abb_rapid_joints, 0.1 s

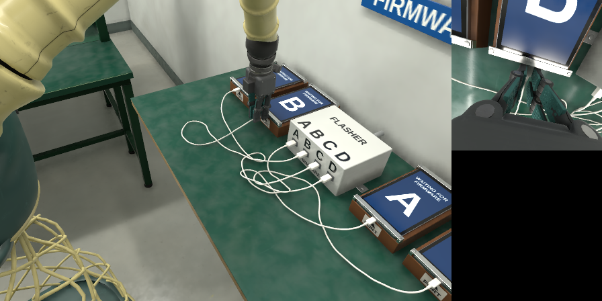R joints 121 3 18 94 -34 -32 49, 789 -84 878, 3 0 -100, -21 -98 0, 12. Torso joints 703. Base. Camera 158 -675 1503, 48 57 -67, 76 -65 0
MoveAbsJ [121.4,2.7,18.4,93.6,-34.3,-32.2,49.4], vmax, fine, tool0;
g_MoveTo 11.6;
Set_torso [703.4];
Set_base [0.0,0.0,0.0];

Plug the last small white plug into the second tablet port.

MoveAbsJ [121.3,2.5,18.3,93.5,-34.2,-32.6,49.5], vmax, fine, tool0;
g_MoveTo 26.8;
Set_base [-0.1,0.0,0.0];
